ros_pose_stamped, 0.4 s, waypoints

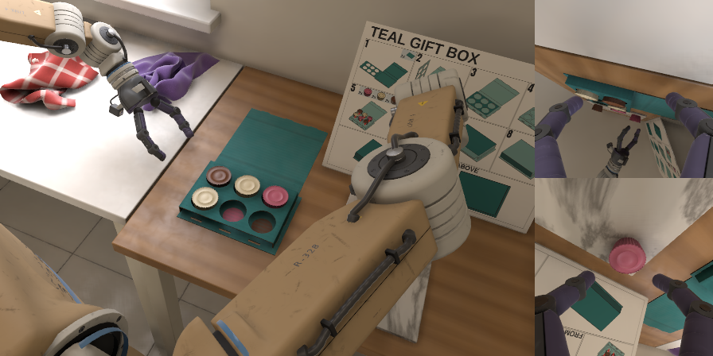R 598 -286 74, 22 22 -95, -70 71 0, 64, tips 0 -41 146, 0 40 146. L 495 117 43, -7 -78 -63, 94 15 -29, 93, tips 0 55 146, 0 -55 147. Base. Camera 17 -355 710, 58 30 -76, 53 -85 6
right_pose: {position: {x: 0.5985, y: -0.2863, z: 0.0735}, orientation: {x: -0.375, y: 0.914, z: 0.061, w: 0.144}}
right_gripper: {position: 0.0641}
right_thumb: {thumb_x: 0.0000, thumb_y: -0.0406, thumb_z: 0.1461}
right_index: {index_x: 0.0000, index_y: 0.0401, index_z: 0.1463}
left_pose: {position: {x: 0.4948, y: 0.1175, z: 0.0429}, orientation: {x: 0.536, y: 0.725, z: -0.370, w: 0.225}}
left_gripper: {position: 0.0932}
left_thumb: {thumb_x: 0.0000, thumb_y: 0.0552, thumb_z: 0.1463}
left_index: {index_x: 0.0000, index_y: -0.0546, index_z: 0.1468}
base: {forward: 0.0000, left: 0.0000, turn_left: 0.000}

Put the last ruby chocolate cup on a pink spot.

right_pose: {position: {x: 0.5927, y: -0.2846, z: 0.0445}, orientation: {x: -0.370, y: 0.916, z: 0.059, w: 0.144}}
right_thumb: {thumb_x: 0.0000, thumb_y: -0.0411, thumb_z: 0.1462}
right_index: {index_x: 0.0000, index_y: 0.0391, index_z: 0.1463}
left_pose: {position: {x: 0.4947, y: 0.1174, z: 0.0429}, orientation: {x: 0.536, y: 0.725, z: -0.370, w: 0.225}}
left_gripper: {position: 0.0938}
left_thumb: {thumb_x: 0.0000, thumb_y: 0.0559, thumb_z: 0.1465}
left_index: {index_x: 0.0000, index_y: -0.0550, index_z: 0.1468}
